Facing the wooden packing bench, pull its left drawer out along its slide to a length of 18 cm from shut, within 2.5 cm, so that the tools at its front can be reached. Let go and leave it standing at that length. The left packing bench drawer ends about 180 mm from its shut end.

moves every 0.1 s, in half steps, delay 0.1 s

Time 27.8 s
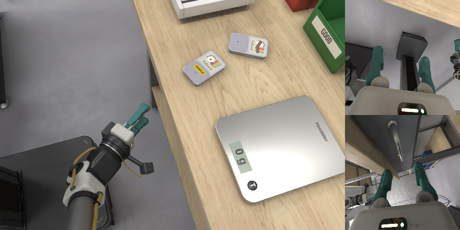C566 R490652319552516584493599485043e469584223 L463610380498600500532501405072e415502354

hold
hold
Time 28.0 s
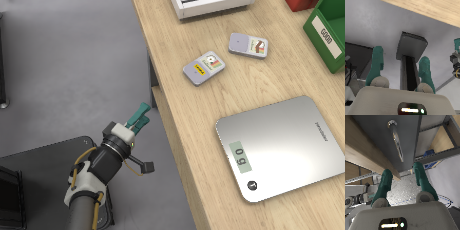C566 R491652319552515584493599487043e468586224 L463610380498600500532501405072e415502354

hold
R500498500
hold
R500496500
hold
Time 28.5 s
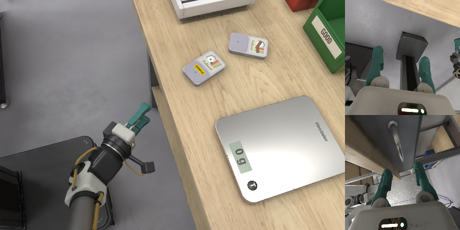C566 R491652319552515584493599487043e468586223 L463610380498600500532501405072e415502354

hold
hold
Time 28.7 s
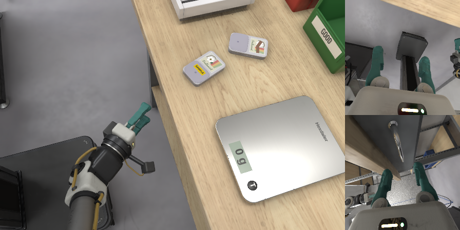C566 R491651319552515584493599487043e468586223 L463610380498600500532501405072e415502354

R504498511
R520500542
